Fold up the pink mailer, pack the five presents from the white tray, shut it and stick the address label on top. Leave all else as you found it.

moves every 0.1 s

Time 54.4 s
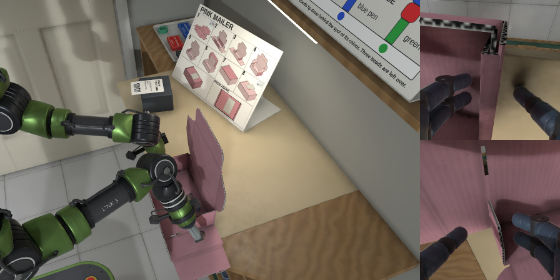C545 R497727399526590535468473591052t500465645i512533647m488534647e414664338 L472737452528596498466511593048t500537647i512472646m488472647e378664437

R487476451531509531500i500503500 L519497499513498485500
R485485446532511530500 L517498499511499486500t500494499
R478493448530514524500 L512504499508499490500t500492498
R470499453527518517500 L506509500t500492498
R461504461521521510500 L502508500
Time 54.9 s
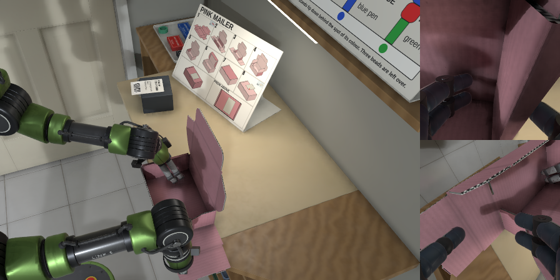C545 R489723379506574567500433574056t500463645i512536647m488536647e404664333 L479737451541591510466505594041t500531645i512473645m488472647e378664436

R458508471516523504500 Lt500498500
R462510488512524501500
R470512505510523499500 Li500498502
R481510522507520498500
R493508531505514499500 Li500498503
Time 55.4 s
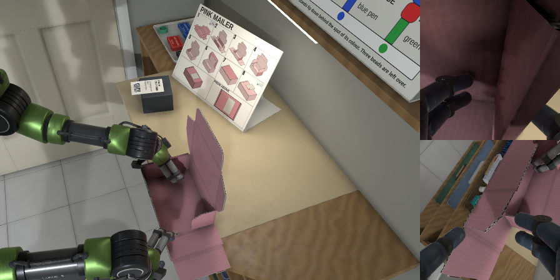C545 R477726378526563573521422560056t500463645i512536647m488536647e385660329 L479737451542590510466505594040t500529646i512473645m488472647e378664436

R513504534501500500500 Li500497503
R530501533498485501500 L499506501
R537499535495472501500 L499506501i500497503
R532498538494464501500
R519498543493460501500 Li500496503
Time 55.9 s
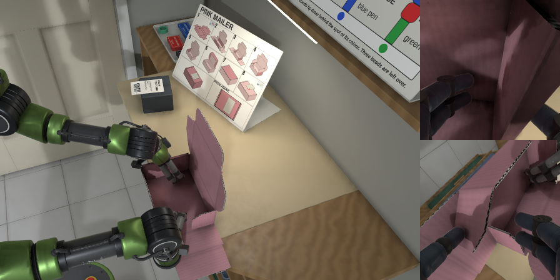C545 R486727392507566575505425566056t500463645i512536647m488536647e401664331 L479737451542590510466506594039t500529646i512474646m488472647e378664436

R506498546493459500500 Li500495503
R491498545494460499500
R479499540494462499500 Li500494503
R470500531495465499500
R466500522496469499500 Li500494503
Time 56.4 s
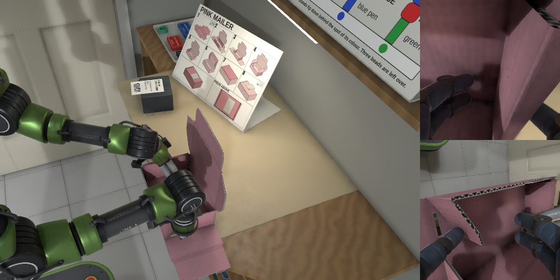C545 R480727407470572563469431565056t500462645i512536647m488536647e418664339 L479737451542590510466506594040t500529646i512473646m488472647e378664436

R465500513497473499500t500501500 Li500493503
R472500506498480499500
R497499499500499500500
R525498492503519501500 Li500493503
R540497479505534502500
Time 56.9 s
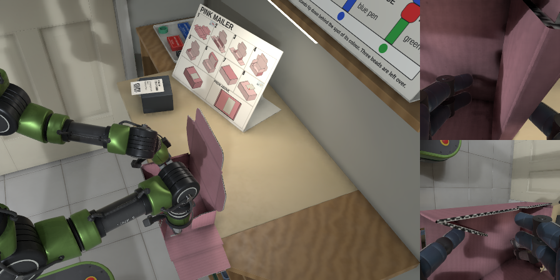C545 R477727408466573560464431563056t500463645i512536647m488536647e418664339 L479737452542590510466506594040t500529646i512473646m488472647e378664436

R540497465505538502500t500501500 Li500492503
R523499452505532502500
R506500442505523501500t500499500
R491501435506515501500t500499500
R483502430508510501500
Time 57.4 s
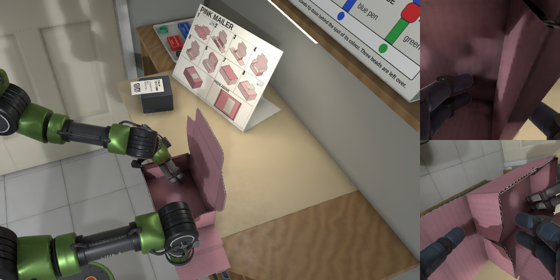C545 R484726388489567574490426566056t500463645i512536647m488536647e409664334 L479737452542590510466506594040t500529646i512473646m488472647e378664436

R479507429510507501500 Li500491503
R480516433511505501500
R488531449512503501500
R501543469511502501500
R522535492509504500500
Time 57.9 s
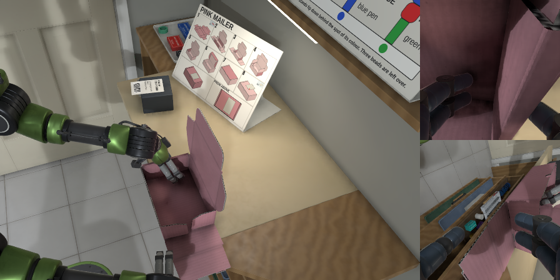C545 R480735367492554584495416554056t500463645i512536647m488536647e401664335 L478737452542590510466506594040t500529646i512473646m488472647e378664436

R538518509507507500500
R535504513504507500500 Li500490504
hold
R508499504
hold
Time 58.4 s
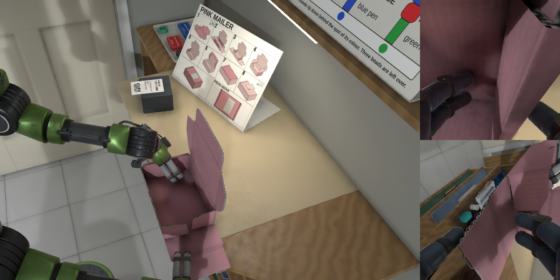C545 R490738370497550587499413550056t500463645i512536647m488536647e410664335 L478737452542590510466506594040t500529646i512473647m488472647e378664436

Li500489503
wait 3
R501500501 Li500489502
hold
Li500488502
hold
hold
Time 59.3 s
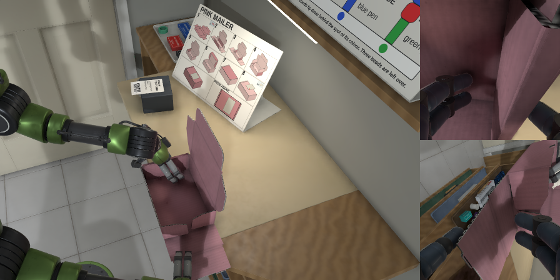C545 R490738370498550587499413550056t500463645i512536647m488536647e411664335 L478737452542590510466506594040t500529646i512472646m488472647e378664436

R498480503507503500500t500505500i500495500m500495500
R498460507515504500500
R501449510525500501500t500505500i500495500m500495500
R507450512532493501500i500499500m500499500
R512457516538488501500t500510497i500493498m500493498
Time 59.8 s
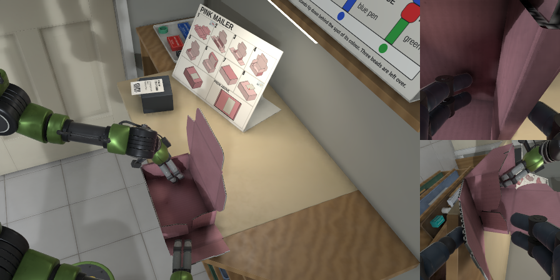C545 R490723374496526596500403526048t500466646i512531647m488531647e410664335 L478737452542590510466506594040t500529646i512472646m488472647e378664436

R514463522541487502500t500519495i500487497m500487497
R512471533540487503500t500520494i500486496m500486496
R509479544536488504500t500495502i500504501m500504501
R506495547524488503500t500487504
R504510544509489501500t500482505m500510503
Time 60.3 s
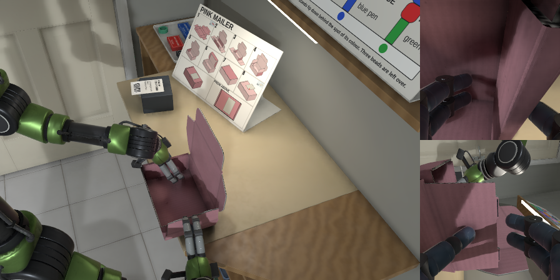C545 R494713388478479595504402479038t500472645i512527646m488528646e432662334 L479737452542590510466505594040t500529646i512472646m488472647e378664436

R501522534492491498500t500487503 Li500488504
R497525524479493495500
R494520516469495492500
R492512513462497490500t500497500
R492505514459498488500
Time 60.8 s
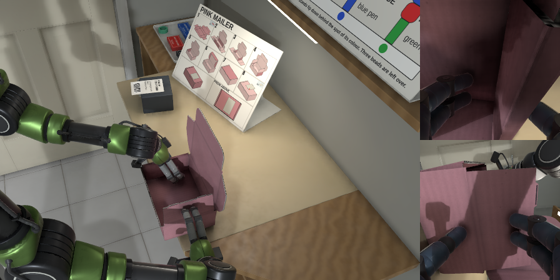C545 R492722396469512594497401512049t500464647i512530646m488530647e433662337 L479737451542590510466506594040t500529646i512473647m488472647e378664436

R492502514458499487500t500499500 Li500487503
R493501514458499486500t500506498i500496499m500496499
R494501513457499486500t500517496i500489498m500490498 Li500487503
R496503512457499486500t500525492i500482496m500483495 Li500487503
R497506512457499486500t500523493i500483496m500482496
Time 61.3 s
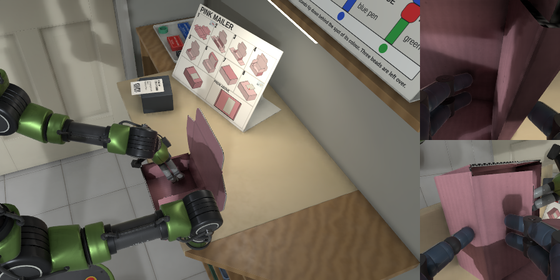C545 R490724401475566570479425563028t500477643i512521644m488521644e422664339 L479737452542590510466506594040t500529646i512472647m488472647e378664436

R497509513458499485500t500514496i500489498m500488497
R497512513458498485500t500503501i500499501m500498501
R496516513458498485500t500496502i500505502m500503501 Li500486503
R496523513459498486500t500496502i500507503m500505503
R496525510469498489500t500497501m500506504
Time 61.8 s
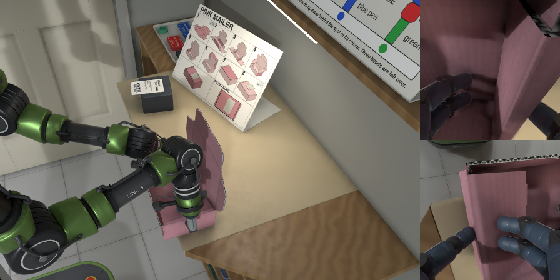C545 R490725404492596525466474590026t500475644i512518641m488516640e425662347 L478737451543590511465505594040t500529646i512472647m488472647e379664436

R497525506481499494500t500498501i500507505m500507506 Li500486502
Ri500504503m500506505 Li500487502
Rt500501500
Rt500501500i500501501
Ri500501500 Li500489503
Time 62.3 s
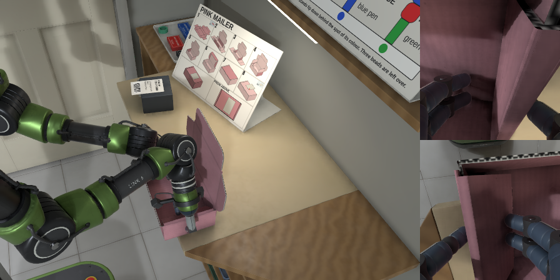C545 R489731404495599513464486592038t500470645i512525646m488524646e427662351 L478737452542590510466506594041t500529646i512470647m488472647e378664436

Rt500501500
Ri500501500m500501500
Li500490503
R499502499t500507499i500497500m500495499
R498504497t500513497i500491498m500490498
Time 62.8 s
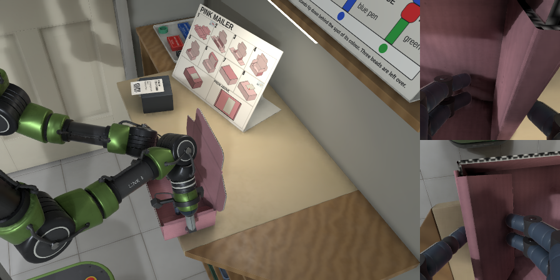C545 R489731404495599513464486592037t500471645i512525646m488524646e427662351 L478737452542590510466506594041t500529646i512471647m488472647e378664436

R497506494500500499500t500514496m500489497 Li500490503
R497507492501500498500t500514496i500491498m500489497 Li500490503
R496507491502500496500t500513496i500493498m500490497 Li500490503
R495506491503500494500t500512497i500493498m500490497 Li500491503
R495506491505500493500t500511497i500493498m500490497
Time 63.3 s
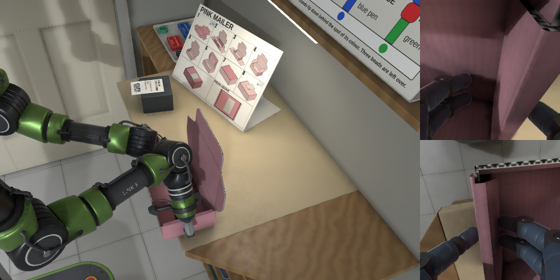C545 R489733401499599515464486592018t500481642i512516644m488515644e424663348 L478737452542590510466506594041t500529646i512471646m488472647e378664436

R496505492506500492500t500510498i500492499m500490497
R498504494506500493500t500509498i500493499m500490497
R498503495505500496500t500510498i500492498m500488496
Rt500510497i500490497m500486495
R499503496503500501500t500511497i500488497m500484494 Li500492503
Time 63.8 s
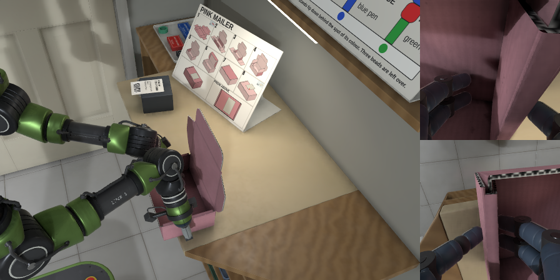C545 R488734400506597523462481591011t500485643i512514644m488513644e419664343 L478737452542590510466506594041t500529646i512471647m488472647e378664436

R499504496503499501500t500512496i500487496m500483493
R499504496504499502500 Li500493503
R499504495505499502500t500513495i500487495m500482492
R500504495507499503500
R500504495508499503500t500514494i500486495m500481491
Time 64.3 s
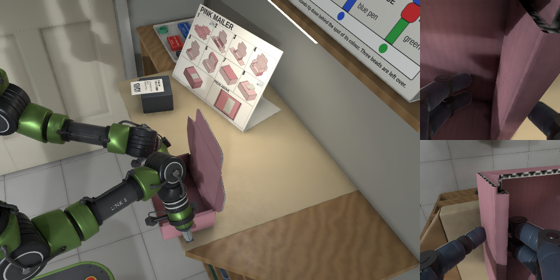C545 R489734399503596529462474589004t500489642i512510644m488510643e418664341 L478737452542590509466506594041t500529646i512471647m488472647e378664436

R500503495508499503500t500514495m500481491 Li500493503
R499502495507499503500i500487495m500480490
Rt500514494i500486494m500479489 Li500494502
Ri500484493m500478488
Rt500514493i500483493m500477487
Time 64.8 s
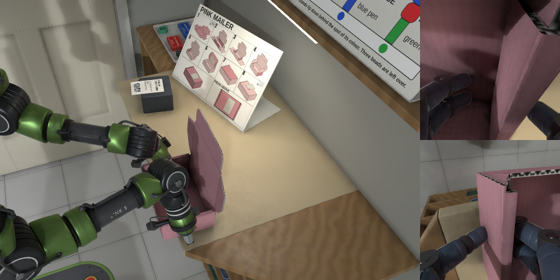C545 R489734399500593536461467586004t500490642i512511645m488511644e416664339 L478737452542590509466506594041t500529646i512470647m488472647e378664436

R499502498501500500500 Li500495502
Rt500515493i500482492m500475486
Li500496502
Rt500517492i500481491m500474485
R499503498498501500500
R499504499494501499500 Li500497503
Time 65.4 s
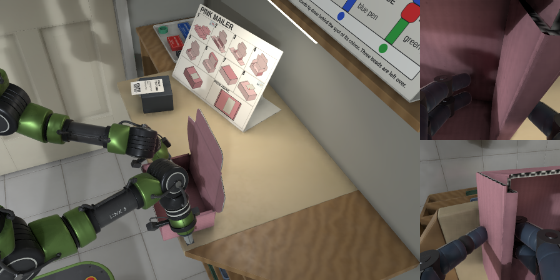C545 R489734399501593537461466586003t500490642i512511645m488510644e416664339 L478737452542590510466506594041t500529646i512470646m488472647e378664436

R499506500490502497500m500473484
R498509500488502496500
R498512500489502496500 Li500497502
R498514500491501498500
R498515499494501499500t500521488m500481492
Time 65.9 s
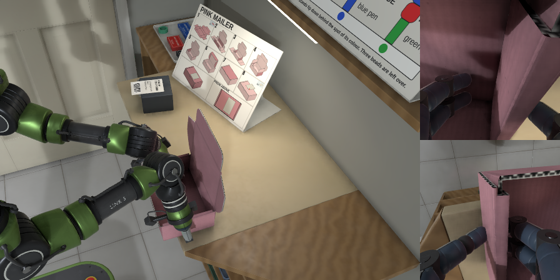C545 R488734399506596526462478590003t500490642i512510645m488510643e418664342 L478737451542590510466506594041t500529646i512471647m488472647e378664436

R498515499
Li500497502
hold
Li500497502
hold
Li500497501
hold
R498510500
R498508500 L498498501
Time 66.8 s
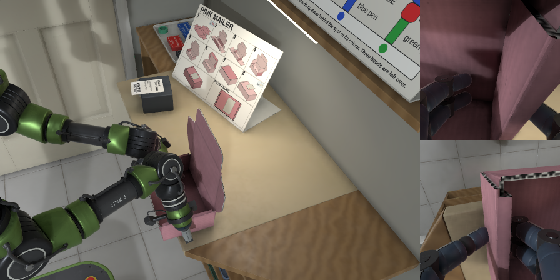C545 R489735399507597522462482591002t500492639i512512645m488511645e419664342 L479737451542590510466506594041t500529646i512471646m488472647e378664436

R498506500 L494476499i500498502
R498505500 L492455495498500501500
R498503500 L497441486488500502500i500501500
R497502500499500500500 L503444478477500503500i500503499
L513456470466501504500
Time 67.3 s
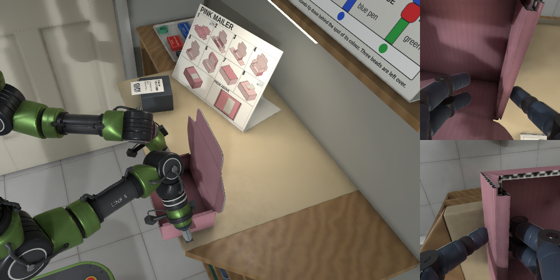C545 R489735399507597522462482591002t500492640i512512645m488511645e418664342 L477724449541591505465510593042t500530646i512470648m488472647e375664436

L520467463458501504500i500502499
L525475457453502504500t500491499
L528480450451502503500t500481498
L531486440450503498500t500468498
Rt500527487m500487493 L533494430450504493500t500453498
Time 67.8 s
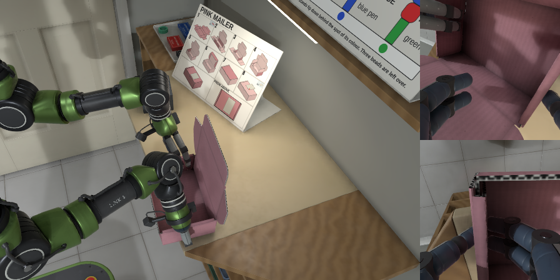C545 R488735396507598519463485592004t500479644i512501641m488499640e418664341 L486710436537581455464557574081t500570642i512472647m488472647e386663439

Rt500533484i500492495m500493496 L534504420450503486500t500439498
R500500499500500500500t500544481i500498499m500499500 L500500499500500500500t500442502i500486500m500486500
R501500502t500556479i500501501m500501501 L492502509508499503500t500437502i500484500m500484500
L487501516t500441500
L493503503499497502500
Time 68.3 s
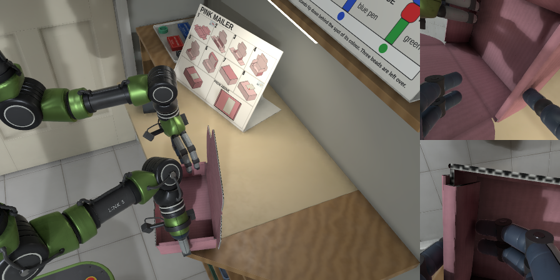C545 R487736391506599515466488593006t500470646i512494638m488493637e417664340 L490708433537578449468562572066t500542644i512459647m488459647e390662439

Rt500543481
Ri500498499 Lt500480497
R502494513 Lt500485499
Lt500489501
L498508487t500492502
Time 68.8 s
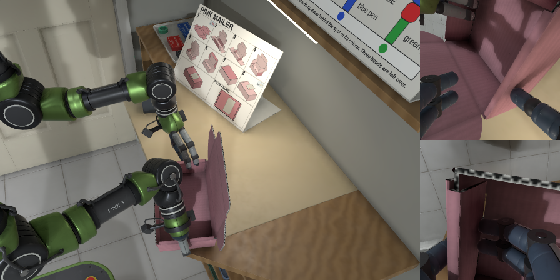C545 R487737391506599515465488593005t500473646i512496639m488493637e417664340 L489707435538578449466562570059t500532643i512457647m488457647e389662439

Lt500493502
Lt500492501
Lt500491501
Rt500539481 Lt500489500
L498507492t500492500i500502500m500502500
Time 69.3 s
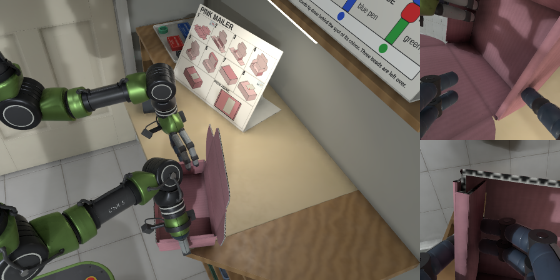C545 R487737391506599516465487593004t500474646i512498639m488494638e417664340 L489708435538578449466562571072t500545646i512457647m488457647e389662439

L495508498t500490499i500505500m500505500
Rm500499499 L492512504t500489499
L489517508i500503500
R501495509t500536482i500494497 L487521510t500489500
R501496509502499499500 L484523512
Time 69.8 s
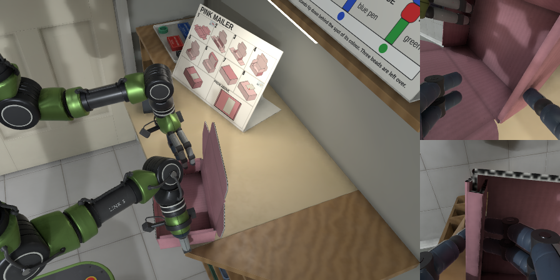C545 R488736393506598517465487593004t500479645i512501640m488498639e417664340 L486711439537577448466564569068t500546645i512461647m488461647e386663440

R501496509i500492496m500494497 L483523513
R501497509502499499500t500532483i500490495m500492496 L483522514
R500497508502499499500m500490495 L484520515
R500498507m500489494 L483517516t500497501i500499500m500499500
R500498506502500500500 L484513517
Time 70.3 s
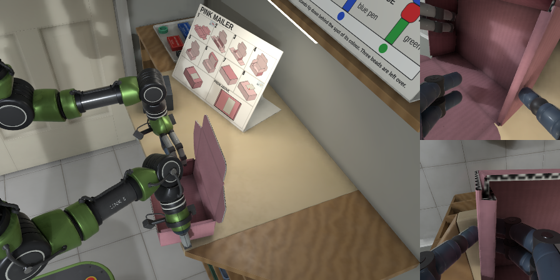C545 R488736395507598518464485592004t500482645i512503641m488502641e418664341 L480719445538575446466565568063t500541645i512461647m488461647e382663440

R500499505502500500500t500529485i500488494m500487492 L485508518
R499499504502500500500 L487503519
R499499504t500527486i500486493m500484491 L489498520
R499499503 L491496516
L494496511t500500499
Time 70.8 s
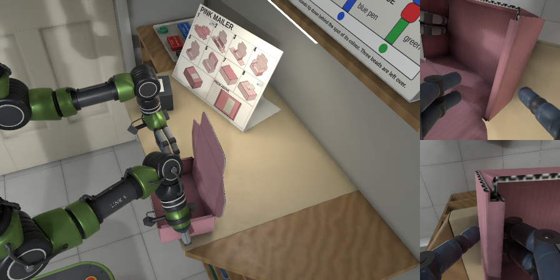C545 R488735397506598520464484592004t500483644i512505642m488503641e418664342 L475721451538575445466566567063t500541646i512460647m488461647e379664440

R499500501501500500500 L497498505
R499499500
hold
hold
Rt500526487m500483490
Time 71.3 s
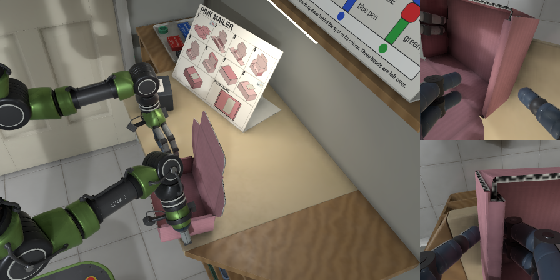C545 R488735398506598521464483592004t500483644i512505642m488503641e418664342 L474720453538575445466566567063t500541645i512460647m488461647e379664441

hold
hold
R498499499 L499499500
hold
hold
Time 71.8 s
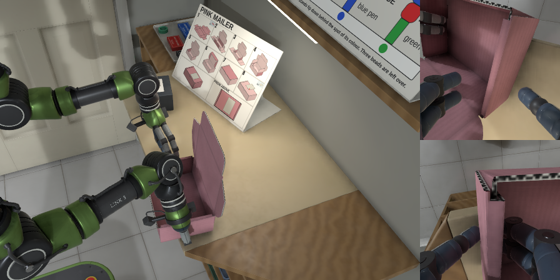C545 R488735398506598521464483592004t500483644i512505642m488503641e418664341 L474720454538575445466566567063t500541645i512460647m488461647e379664441

hold
Rt500526488i500485492m500482489
hold
hold
R499500500 L499479501t500492500i500508500m500508500
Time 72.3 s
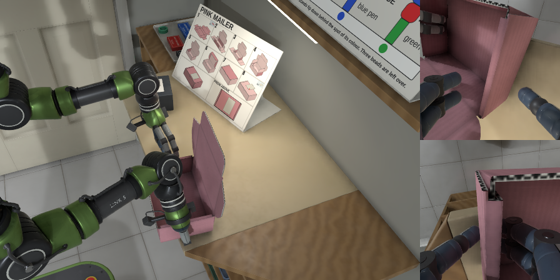C545 R487735398506598521464483592004t500483645i512504642m488503641e418664341 L474720454538575445466566567063t500541645i512460647m488461647e379664441

R499501500 L500462499t500497500i500503500m500503500
R499502500 L507458486499501501500t500486498i500511499m500511499
R499503500 L515470468497502502500t500495500i500505500m500505500
R499503500 L523485452496503502500t500496501i500505500m500505500
R499503499 L527496444495504502500t500498501i500502500m500502500
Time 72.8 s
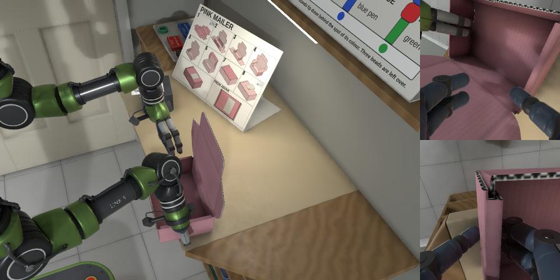C545 R487737398506598521464483592004t500483645i512504642m488503641e418664341 L479708444536574443466567566045t500531645i512469647m488470646e382663441

L529502440494504502500t500485496i500512497m500512497
Rt500525488m500481488 L529505439492503500500t500498500i500503500m500502500
L528506439485502496500t500491498i500508499m500508499
L526507439478501491500t500507502i500496501m500496501
L525508440472501487500i500497501m500497501
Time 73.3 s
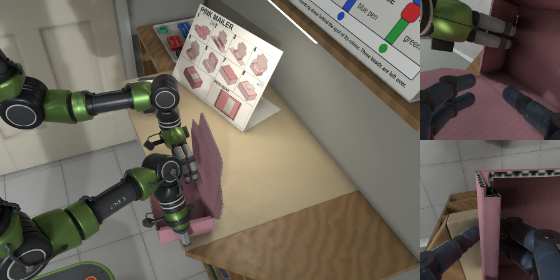C545 R487737398507598521464483592004t500483645i512504642m488503641e418664341 L490710423535565432471576557030t500523644i512476646m488476645e390662439

L524510443470500485500
L521513448475500488500
L517516457482499491500
L510517472
L504517486
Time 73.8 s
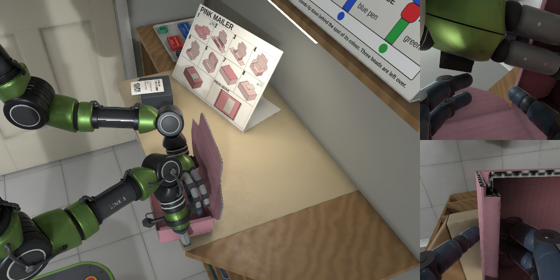C545 R487737397506598521464483592004t500483645i512504642m488503641e418664341 L499716402542535416484594531040t500529645i512472647m488472646e394661438

Rt500525489i500484491m500481488 L500516496
L498515500
L498514502
L498512502
hold
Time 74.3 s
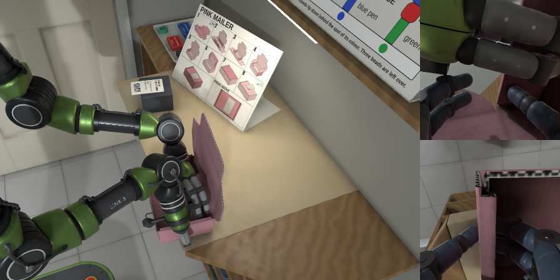C545 R487737397506598521464483592004t500482645i512504641m488502640e418664341 L499721402543534416484594530040t500529645i512472647m488472646e395660438

hold
hold
L499501500
hold
L499500500
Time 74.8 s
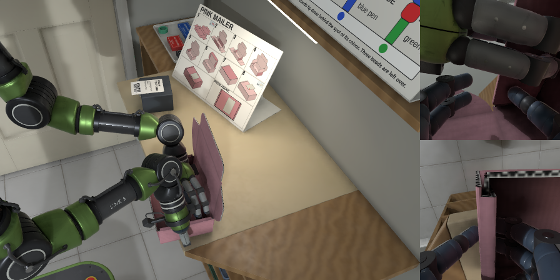C545 R487737397506598521464483592004t500482645i512504641m488502640e418664341 L499722402543534416484594530040t500529645i512472647m488472646e396660438

L499498500
L499491500
L499484500
Rt500524489m500481487 L500477500
L502475499
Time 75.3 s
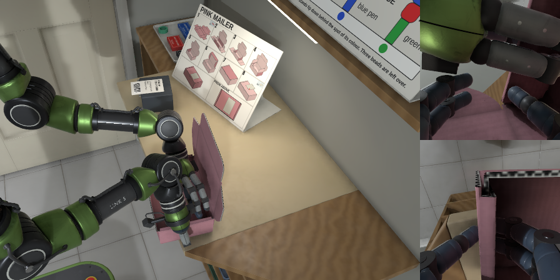C545 R487737397506598521464483592004t500482645i512504641m488502640e418664341 L499717402543534417484594531040t500529645i512472647m488472646e394661438

L504479496
L505486492
L504495491
L502501492
L501505495
